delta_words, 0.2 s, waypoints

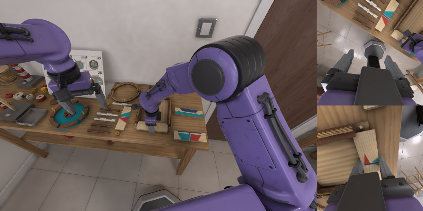R -33 571 354, 0 100 0, -11 0 -99, 49. L -244 317 274, 0 100 0, 98 0 22, 94. Base. Camera 593, 0 75 66, 100 0 0

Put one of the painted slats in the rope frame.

R right 2 away 18 tipaway 0 close 10 L away 1 B500500500
